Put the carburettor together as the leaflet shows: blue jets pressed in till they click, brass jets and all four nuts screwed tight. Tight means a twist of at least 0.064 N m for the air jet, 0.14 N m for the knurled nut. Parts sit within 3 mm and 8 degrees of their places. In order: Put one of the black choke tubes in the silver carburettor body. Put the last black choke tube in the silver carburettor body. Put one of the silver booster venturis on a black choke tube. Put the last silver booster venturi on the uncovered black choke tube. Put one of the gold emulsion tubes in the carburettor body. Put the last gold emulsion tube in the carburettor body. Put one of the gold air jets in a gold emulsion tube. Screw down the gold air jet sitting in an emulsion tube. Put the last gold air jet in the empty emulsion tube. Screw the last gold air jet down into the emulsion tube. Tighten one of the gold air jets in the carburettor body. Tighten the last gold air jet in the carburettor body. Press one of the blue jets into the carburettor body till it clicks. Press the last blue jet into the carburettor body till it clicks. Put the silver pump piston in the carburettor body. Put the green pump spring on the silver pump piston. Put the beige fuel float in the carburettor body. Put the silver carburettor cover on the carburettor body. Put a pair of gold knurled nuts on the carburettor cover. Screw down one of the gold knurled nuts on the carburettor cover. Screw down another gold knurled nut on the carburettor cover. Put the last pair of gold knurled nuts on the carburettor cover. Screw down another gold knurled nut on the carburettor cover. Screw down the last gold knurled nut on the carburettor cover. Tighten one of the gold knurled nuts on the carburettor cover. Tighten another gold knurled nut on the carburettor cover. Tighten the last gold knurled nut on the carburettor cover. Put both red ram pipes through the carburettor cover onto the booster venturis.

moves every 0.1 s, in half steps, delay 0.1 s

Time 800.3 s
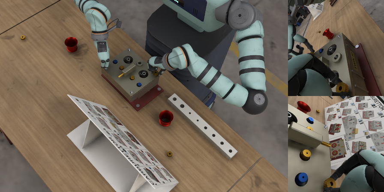C559 R485803463500600499513499401006t511525604i513551605m506538553e458788549 L535802456500600500592500460008t513477604i513450606m505462552e618773411

hold
R500496502500508500500
R500496502500514500500
R502496502500510500500
Rt507516495
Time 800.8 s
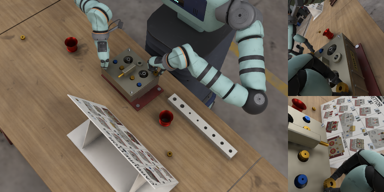C559 R485803463500600499507499400006t511526604i513551605m506538553e458788549 L535802456500600500592500460008t513477604i513450606m505462552e618773411

hold
hold
R500496502500508500500
R500496502500516500500
hold
hold
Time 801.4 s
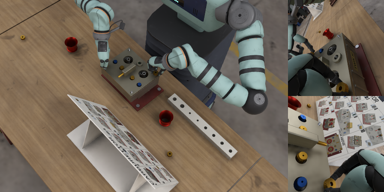C559 R485803463500600499500499400006t511525604i513551605m506538553e458787549 L535802456500600500592500460008t513477604i513450606m505462552e618773411

R500496502500502500500t509516495
hold
hold
R502496504500508500500
R502498504500514500500
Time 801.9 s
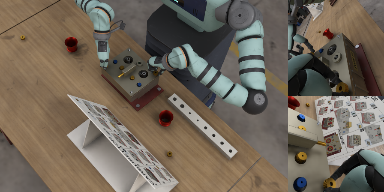C559 R485803463500600499497500400006t512526604i513551605m506538553e458787548 L535802456500600500592500460008t513477604i513450606m505462552e618773411

R502498502500512500500
hold
hold
R500496502500508500500
R500496502500514500500
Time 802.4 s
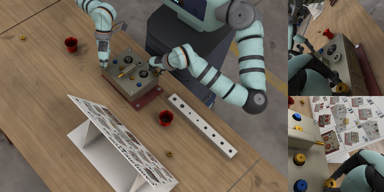C559 R485803463500600500490500400006t512525604i513551605m506538553e458787548 L535802456500600500592500460008t513477604i513450606m505462552e618773411

R500496502500512502500
hold
hold
R500496502500508500500
R500496502500514500500t509517494i501488496
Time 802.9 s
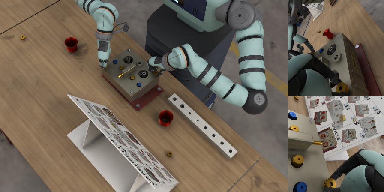C559 R485803463500600500483500401006t512525604i513551605m506538553e458787547 L535802456500600500592500460008t513477604i513450606m505462552e618773411

R500496502500510500500
hold
R500496500500502500500
hold
R502496502t507513496i501490497
Rt502504499i500497499
Rt500499500i500501500
Rt500499500i500501500
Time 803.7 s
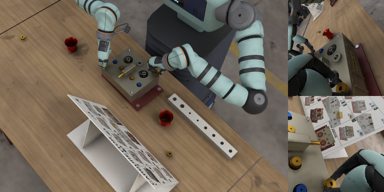C559 R485803463500600500479500402008t511525604i513552605m506538553e458786546 L535802456500600500592500460008t513477604i513450606m505462552e618773411

Rt501498500i500502500
Rt501498500i500502500
Rt501495500i500506500m500500501
R500498502t501493500i500508500m500499505
Rt501495500
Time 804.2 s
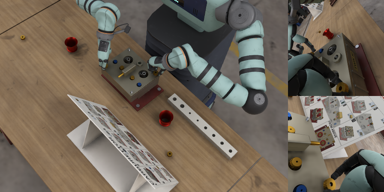C559 R485803463500600500479500402016t512519604i513558605m506537554e458786546 L535802456500600500592500460008t513477604i513450606m505462552e618773411

Rm500500505
Rm499500505
Rm499500505
hold
hold
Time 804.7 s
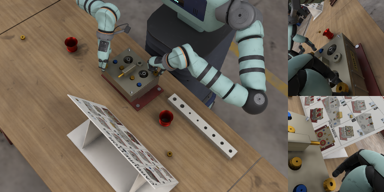C559 R485803463500600500479500402020t512516604i513562605m505536562e458786546 L535802456500600500592500460008t513477604i513450606m505462552e618773411

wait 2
Lt501495499i501505499m500500501
Lt500504500i500496500m500500502
Lt500505500i500495500
Lm500500502
Lt501502500m500500502
Li499499500
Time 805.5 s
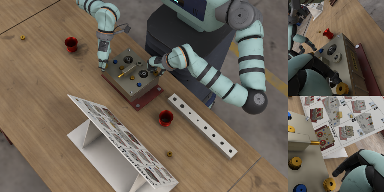C559 R485803463500600500479500402020t512516604i513562605m505536562e458786546 L535802456500600500592500461015t514481604i513445606m505462556e618773411

Lt501499500i499501500m500500502
Lt501495499i500506499
Lt501489498i502512498
Lt500486498i502514497
Lt498488498i502512497m500500501
hold
Lt497488497
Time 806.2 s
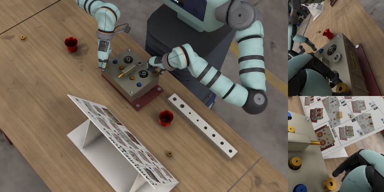C559 R485803463500600500479500402020t512516604i513562605m505536562e458786546 L535802456500600500592500461008t513477605i513451606m505462557e618773411

Lt497487497i503512496
Li504512496
Lt498486497
Lt499485497i502513496
Lt500485498
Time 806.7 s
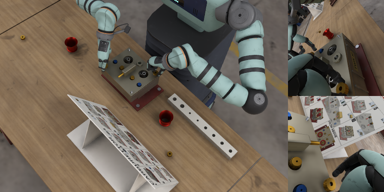C559 R485803463500600500479500402020t512516604i513562605m505536562e458786546 L535802456500600500592500461006t507476605i519452606m505462557e618773411

Li499513496
Lt496497500i503502500
Lt495500499i505499499
Lt495501499i504498499
Lt499504500i500495500
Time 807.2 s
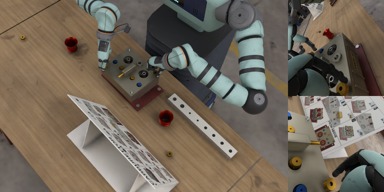C559 R485803463500600500479500402020t512516604i513562605m505536562e458786546 L535802456500600500592500461004t501474604i525453605m505462557e618773411

Lt506506500i494493500
Lt512507500i489493500
Lt513505500i489496500
Lt508499500i493501500
Lt504492499i498509499
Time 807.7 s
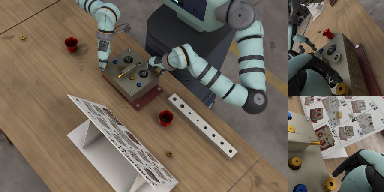C559 R485803463500600500479500402020t512516604i513562605m505536562e458786546 L535802456500600500592500461014t513481605i514446606m505462557e618773411

Lt501486497i501514497
Lt498487497i502513497
hold
Li502511496
Lt498488497i502512496
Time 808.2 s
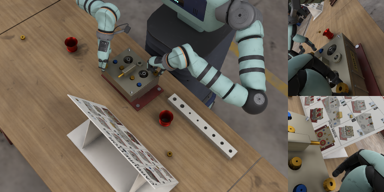C559 R485803463500600500479500402020t512516604i513562605m505536562e458786546 L535802456500600500592500461008t512477604i514451606m505462557e618773411

Lt498487497i503512496
Lt498486497
Lt498485497i503512496
Li502513496
Lt500485498
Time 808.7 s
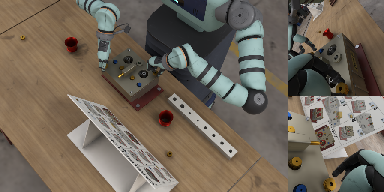C559 R485803463500600500479500402020t512516604i513562605m505536562e458786546 L535802456500600500592500461005t506475604i520453606m505462557e618773411

Lt496497500i503502500
Lt495499500i503499500
Lt495501500i504498500
Lt498503500i502497500
Lt504506500i497494500
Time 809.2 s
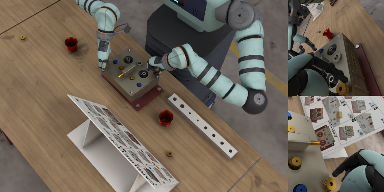C559 R485803463500600500479500402020t512516604i513562605m505536562e458786546 L535802456500600500592500461005t500475605i526452606m505462557e618773411

Lt510507500i490493500
Lt513505500i487495500
Lt510501499i491499499
Lt506495499i496506499
Lt503489498i501512498
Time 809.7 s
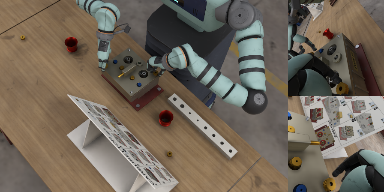C559 R485803463500600500479500402020t512516604i513562605m505536562e458786546 L535802456500600500592500461012t513479604i513447606m505462557e618773411

Lt501486497i502514497
Lt498488498
Lt498488497
Lt498488497i503511496
Lt498487497i503512496
Lt498486497i504512496
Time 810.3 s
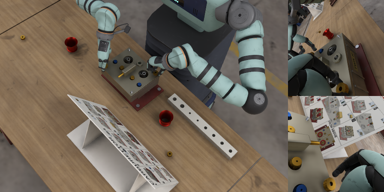C559 R485803463500600500479500402020t512516604i513562605m505536562e458786546 L535802456500600500592500461008t511477604i515451606m505462557e618773411

Lt498486497i502512496
Lt499485497i501513496
hold
Lt502486498i499513496
Lt496498500i504501500
